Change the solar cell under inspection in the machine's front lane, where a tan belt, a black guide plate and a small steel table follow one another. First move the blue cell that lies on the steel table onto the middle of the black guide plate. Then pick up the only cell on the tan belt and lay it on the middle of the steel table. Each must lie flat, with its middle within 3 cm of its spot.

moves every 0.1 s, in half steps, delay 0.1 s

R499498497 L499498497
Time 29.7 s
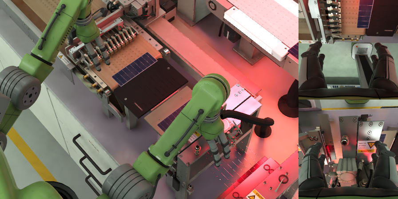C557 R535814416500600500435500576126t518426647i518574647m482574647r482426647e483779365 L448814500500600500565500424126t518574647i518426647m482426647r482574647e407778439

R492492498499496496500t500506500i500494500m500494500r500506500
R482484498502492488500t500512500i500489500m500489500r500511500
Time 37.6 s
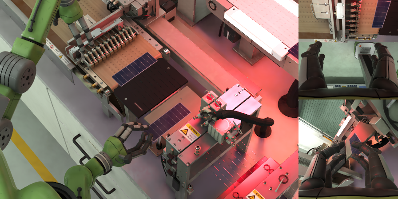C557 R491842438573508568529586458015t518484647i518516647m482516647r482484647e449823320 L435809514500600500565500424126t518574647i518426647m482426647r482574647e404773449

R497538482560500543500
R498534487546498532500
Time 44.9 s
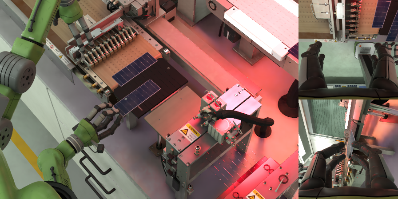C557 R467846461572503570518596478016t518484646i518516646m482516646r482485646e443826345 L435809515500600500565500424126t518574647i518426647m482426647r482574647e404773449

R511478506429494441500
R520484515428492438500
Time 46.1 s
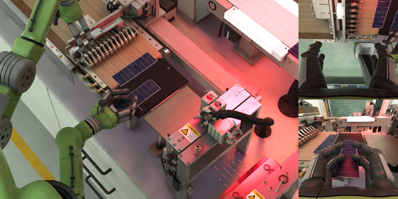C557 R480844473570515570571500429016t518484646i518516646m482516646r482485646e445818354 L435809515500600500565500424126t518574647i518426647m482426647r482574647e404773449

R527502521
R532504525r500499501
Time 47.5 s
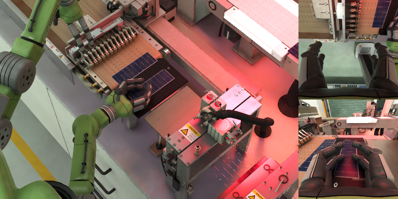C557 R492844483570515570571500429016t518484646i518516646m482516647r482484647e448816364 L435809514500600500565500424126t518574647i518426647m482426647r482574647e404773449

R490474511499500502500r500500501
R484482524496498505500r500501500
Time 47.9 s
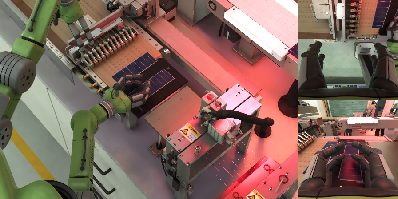C557 R490841486570518570571500429016t518484646i518516646m482516647r482483647e447814367 L435809515500600500565500424126t518574647i518426647m482426647r482574647e404773449

R467490561488492511500
R471492558488492511500
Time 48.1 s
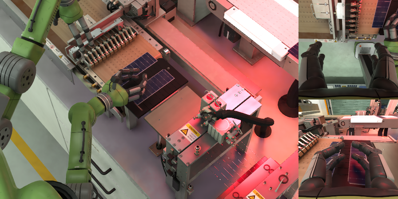C557 R487840492568522570572500431016t518484646i518516646m482516647r482484647e447811372 L435809514500600500565500424126t518574647i518426647m482426647r482574647e404773449

R477494545491494508500
R484494530494496506500
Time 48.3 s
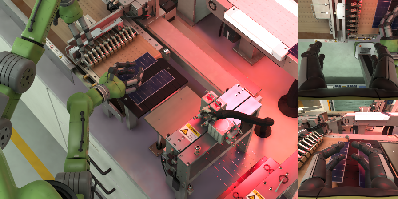C557 R484840499565527571574499433016t518484646i518516646m482516647r482484647e446807378 L435809515500600500565500424126t518574647i518426647m482426647r482574647e404773449

R489498513
hold
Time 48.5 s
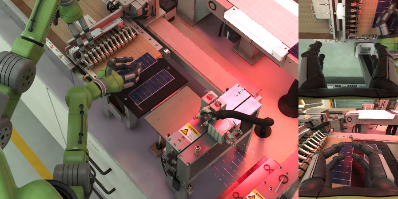C557 R482839503564530571575499434016t518484646i518516646m482516647r482484647e446804382 L435809515500600500565500424126t518574647i518426647m482426647r482574647e404773449

hold
R501496496
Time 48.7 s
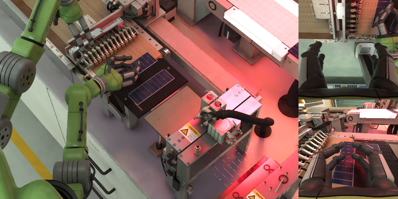C557 R481839503563531571575499434016t518484646i518516646m482516647r482484647e445803383 L435809515500600500565500424126t518574647i518426647m482426647r482574647e404773449

R503500499
R503512509505502497500
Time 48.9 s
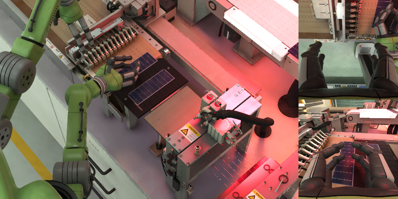C557 R481839503563531571575500434016t518484646i518516646m482516647r482484647e445803383 L435809514500600500565500424126t518574647i518426647m482426647r482574647e404773449

R503522518508504494500
R500524513
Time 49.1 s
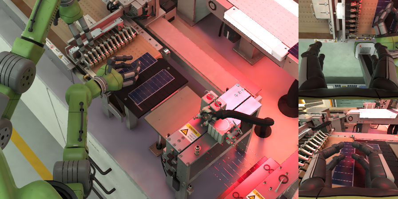C557 R482840504564530571575500433016t518484646i518516646m482516647r482484647e445803384 L435809514500600500565500424126t518574647i518426647m482426647r482574647e404773449

R499520502
R497512491
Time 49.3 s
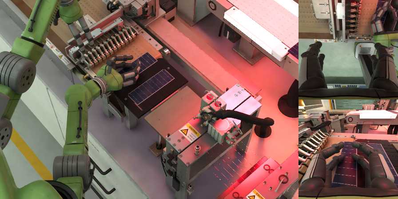C557 R482843506565527571574500432016t518484646i518516646m482516647r482484647e445803388 L435809515500600500565500424126t518574647i518426647m482426647r482574647e404773449

R492504485m500500499
R487504477500500500500
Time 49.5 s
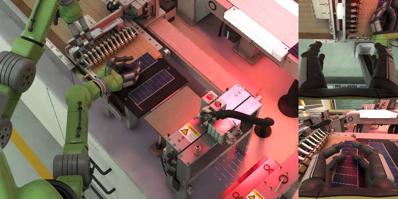C557 R482844506565526571574500433016t518484646i518516646m482516647r482484647e445804388 L435809515500600500565500424126t518574647i518426647m482426647r482574647e404773449

R483504469501500498500
R476504463504500495500m500499500
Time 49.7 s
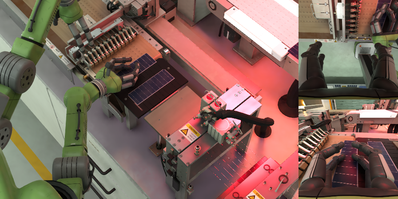C557 R481844504565526571574500433016t518484646i518516646m482516646r482484647e444805386 L435809514500600500565500424126t518574647i518426647m482426647r482574647e404773449

R472506457509500492500
R469506454511500491500
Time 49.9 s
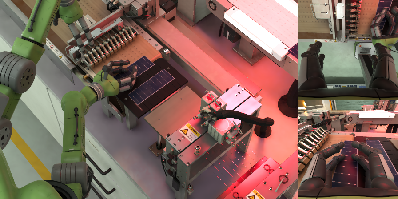C557 R478844501565524572574500433016t518484646i518516646m482516646r482484647e444807382 L435809515500600500565500424126t518574647i518426647m482426647r482574647e404773449

R469504452509500490500
R469504452
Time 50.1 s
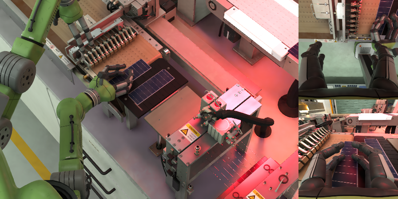C557 R475844497566519573574500433016t518484646i518516646m482516646r482484647e442811378 L435809515500600500565500424126t518574647i518426647m482426647r482574647e404773449

R472504457
R474504462
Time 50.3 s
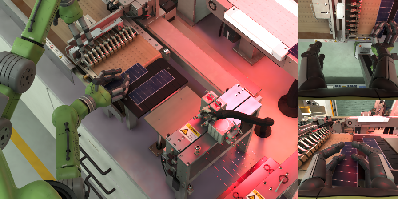C557 R472844493566516573574500433016t518484646i518516646m482516646r482484647e442813373 L435809514500600500565500424126t518574647i518426647m482426647r482574647e404773449

R480504466
R483504474
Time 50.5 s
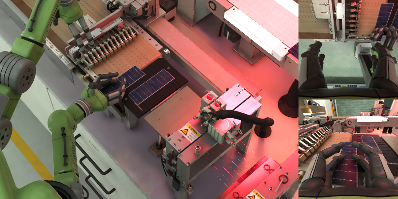C557 R469844489566516573574500433016t518484646i518516646m482516646r482484647e441814370 L435809514500600500565500424126t518574647i518426647m482426647r482574647e404773449

R490504480m500501500
R494504487500500500500
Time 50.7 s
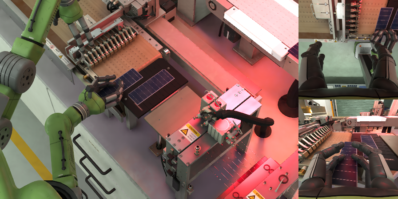C557 R468844487566516573574500433016t518484646i518516646m482515646r482484647e441815367 L435809514500600500565500424126t518574647i518426647m482426647r482574647e404773449

hold
hold
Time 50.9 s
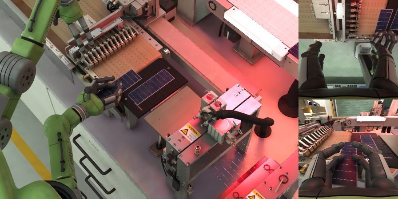C557 R467844486566516573574500433016t518484646i518516646m482516646r482484647e441815367 L435809514500600500565500424126t518574647i518426647m482426647r482574647e404773449

hold
Rm500500501r500500499
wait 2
R498490493
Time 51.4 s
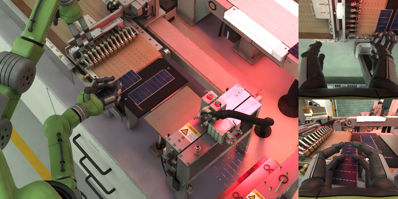C557 R467844486566515573574500433016t518484646i518516646m482516647r482484646e440815366 L435809514500600500565500424126t518574647i518426647m482426647r482574647e404773449

R495478490502500501500
R483474482511504510500r500500501
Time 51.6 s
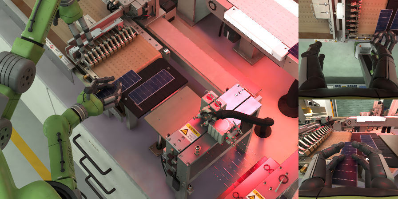C557 R467844486566516573574500433016t518484646i518516646m482516647r482484646e440815366 L435809514500600500565500424126t518574647i518426647m482426647r482574647e404773449

R471480472522506522500m500500499
R456488460538510538500
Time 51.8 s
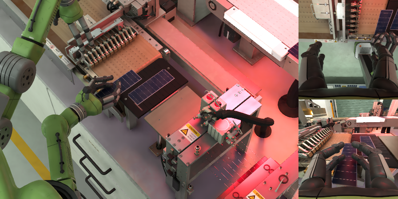C557 R465841484566515573574504432016t518484646i518516646m482516647r482484646e440815364 L435809515500600500565500424126t518574647i518426647m482426647r482574647e404773449

R448492454551514550500
R449494456557516557500
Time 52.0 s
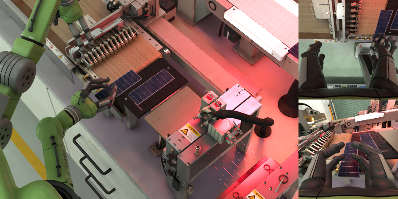C557 R460840479567514573568528432016t518484646i518516646m482516646r482484647e439818360 L435809515500600500565500424126t518574647i518426647m482426647r482574647e404773449

R456498460561516558500
R468506470564514557500
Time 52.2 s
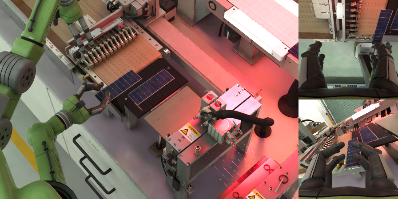C557 R456839476568514572559548435016t518484646i518516646m482516646r482484647e438819359 L435809514500600500565500424126t518574647i518426647m482426647r482574647e404773449

R477518480566514555500
R484530484569512554500
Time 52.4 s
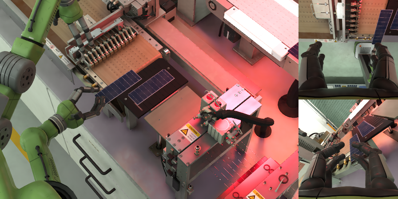C557 R452840473569511572544572446016t518484646i518516646m482516646r482484647e437820357 L435809514500600500565500424126t518574647i518426647m482426647r482574647e404773449

R488538486569510552500
R491538489560506543500
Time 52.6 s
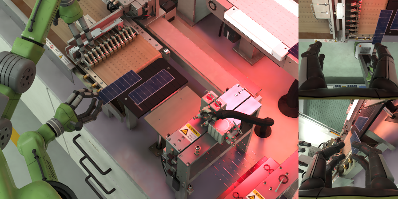C557 R450843472570508571526590465016t518484646i518516646m482516646r482484647e436822358 L435809515500600500565500424126t518574647i518426647m482426647r482574647e404773449

R494532492546504532500
R503524499529502520500
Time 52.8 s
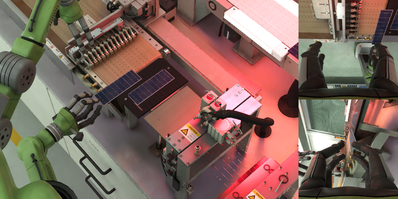C557 R450847471571503570510599486016t518484646i518516646m482516646r482484647e435823359 L435809515500600500565500424126t518574647i518426647m482426647r482574647e404773449

R510514508515500511500
R520506517
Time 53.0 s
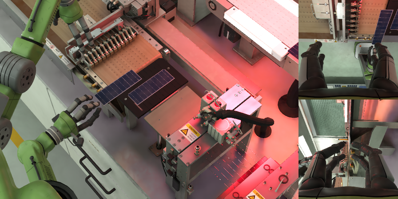C557 R449850470572500570502600497016t518484646i518516646m482516646r482484647e434823360 L435809515500600500565500424126t518574647i518426647m482426647r482574647e404773449

R525502521
R525498521500500500500
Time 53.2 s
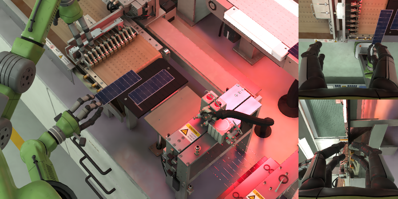C557 R451851472572500570500600500016t518484646i518516646m482516646r482484647e435823362 L435809515500600500565500424126t518574647i518426647m482426647r482574647e404773449

R520498517
R512498508
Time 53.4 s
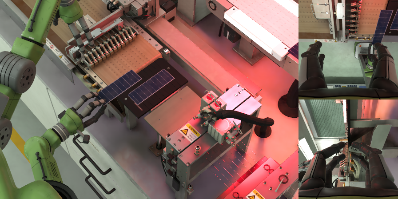C557 R454851475572500570500600500016t518484646i518516646m482516646r482484647e435822364 L435809515500600500565500424126t518574647i518426647m482426647r482574647e404773449

R504498501
hold
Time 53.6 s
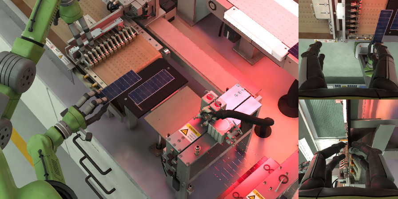C557 R456851476572500570500600500016t518484646i518516646m482516646r482484647e435822365 L435809515500600500565500424126t518574647i518426647m482426647r482574647e404773449

hold
hold
Rt500502500i500498500m500498500r500503500
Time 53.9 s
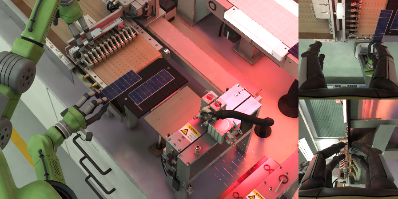C557 R456851476572500570500600500016t518484646i518516646m482516646r482484647e435822365 L435809514500600500565500424126t518574647i518426647m482426647r482574647e404773449

Rt500504500i500495500m500496500r500505500
Rt500504500m500496500r500505500
Rt500504500i500495500m500496500r500506500
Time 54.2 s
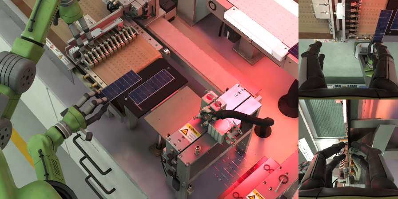C557 R456851476572500570500600500012t518486646i518514647m482514646r482486647e435822365 L435809515500600500565500424126t518574647i518426647m482426647r482574647e404773449

Rt500504500i500495500m500496500r500506500
Rt500504500i500495500m500496500r500506500
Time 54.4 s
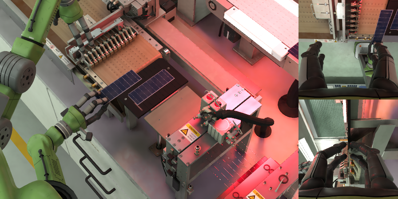C557 R456851476572500570500600500007t518488646i518511647m482512646r482489647e435822365 L435809515500600500565500424126t518574647i518426647m482426647r482574647e404773449

Rt500504500i500495500m500496500r500505499
Rt500504500i500496500m500495500
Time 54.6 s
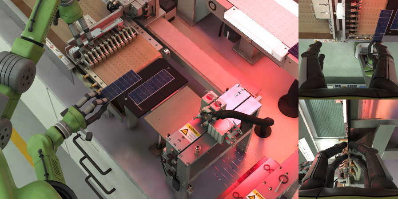C557 R456851476572500570500600500000t518492646i518508647m482509646r482494647e435822365 L435809515500600500565500424126t518574647i518426647m482426647r482574647e404773449

Rt500504500m500498500r500501500
R499490496t500502499i500495498m500496498r500506498
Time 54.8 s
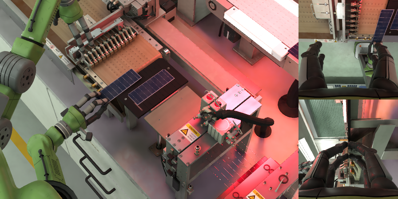C557 R456851476572500570500600500000t518493647i518507647m482508647r482494647e435822365 L435809515500600500565500424126t518574647i518426647m482426647r482574647e404773449

R499482496t500505496i500489494m500491495r500512494
R499474496t500507495i500485492m500487493r500515492
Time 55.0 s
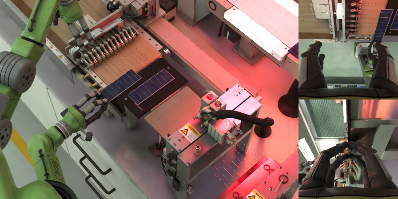C557 R456850476572500570500600500000t518494647i518507647m482508647r482494647e435822365 L435809515500600500565500424126t518574647i518426647m482426647r482574647e404773449

R500474494t500508496i500487493m500488494r500513493
R509476486i500489495
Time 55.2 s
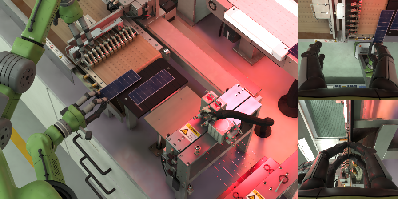C557 R456848476572500570500600500000t518493646i518505646m482507646r482496646e436822364 L435809515500600500565500424126t518574647i518426647m482426647r482574647e404773449

R517484474
R523488468
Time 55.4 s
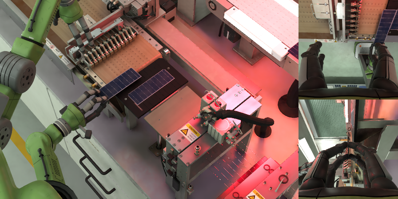C557 R456845475572500570500600500000t518494646i518505646m482507646r482496646e436823362 L435809515500600500565500424126t518574647i518426647m482426647r482574647e404773449

R523492468
R515496480
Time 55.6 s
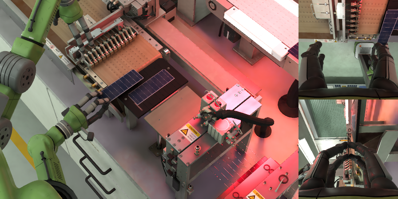C557 R458844472571500570500600500000t518494646i518505646m482507646r482496646e438824358 L435809515500600500565500424126t518574647i518426647m482426647r482574647e404773449

R507496492
R501498498
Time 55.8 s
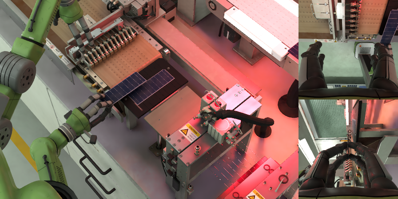C557 R460844470571500570500600500000t518494646i518505646m482507646r482496646e440825355 L435809514500600500565500424126t518574647i518426647m482426647r482574647e404773449

hold
hold
